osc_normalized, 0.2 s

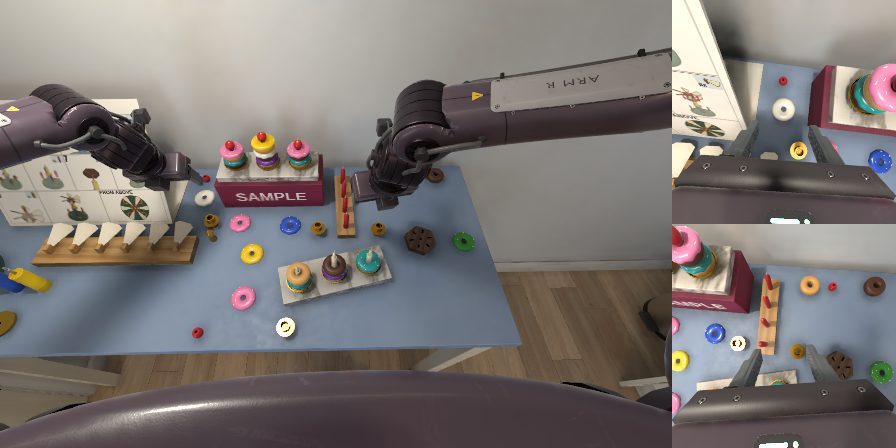R 514 -94 152, 42 6 -91, 16 -99 0, 62. L 602 345 123, 43 0 -90, 2 -100 1, 70. Base. Head -2 56. Camera 127 -1 634, 55 -2 -83, -4 -100 0

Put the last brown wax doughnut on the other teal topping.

[0.167, -0.190, -0.032, 0.012, 0.001, -0.048, -0.24, 0.000, 0.000, 0.000, 0.000, 0.000, 0.000, -0.27, 0.000, 0.000, 0.000, 0.000, 0.000]
